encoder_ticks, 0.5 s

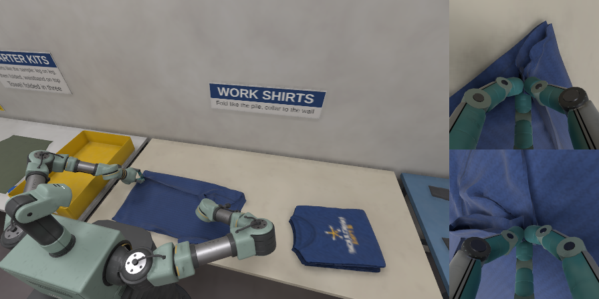R joints 95 65 -121 131 -153 61 67, 461 -271 40, 49 16 -86, -87 4 -49, 1, tips 0 -8 149, 8 4 149, -7 4 149. L joints 97 42 -125 108 -150 50 80, 593 205 36, 57 -15 -81, 82 5 57, 2, tips 0 9 148, 7 -6 149, -8 -6 148. Torso joints 329. Base. Camera -148 -550 1045, 72 22 -66, 25 -97 -4
3126,2784,676,3534,306,2740,2814,1,0,-8,149,8,4,149,-7,4,149,3153,2529,624,3274,342,2615,2956,2,0,9,148,7,-6,149,-8,-6,148,329,0,0,2048

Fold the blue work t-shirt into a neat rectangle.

3122,2772,686,3570,276,2779,2843,20,0,13,136,-18,-10,130,18,-10,129,3153,2529,624,3274,342,2615,2956,18,0,-13,136,-16,10,130,17,9,131,329,0,0,2048
